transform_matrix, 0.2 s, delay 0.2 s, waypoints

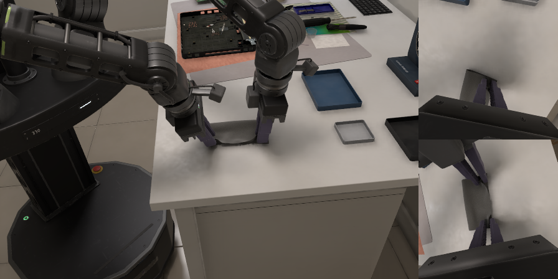R 510 169 773, -3 44 -90, 67 -65 -34, 12. L 596 255 768, -18 6 -98, 71 -68 -17, 12. Camera 965 -271 1303, -55 53 -65, 74 67 -8
right matrix: 0.737 0.675 -0.034 0.510 0.619 -0.654 0.435 0.169 0.271 -0.342 -0.900 0.773; gripper: 0.012
left matrix: 0.679 0.711 -0.182 0.596 0.730 -0.681 0.060 0.255 -0.081 -0.173 -0.982 0.768; gripper: 0.012

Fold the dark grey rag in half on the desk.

right matrix: 0.738 0.674 -0.031 0.510 0.616 -0.656 0.437 0.157 0.274 -0.341 -0.899 0.792; gripper: 0.022
left matrix: 0.680 0.712 -0.177 0.604 0.729 -0.682 0.057 0.245 -0.080 -0.167 -0.983 0.775
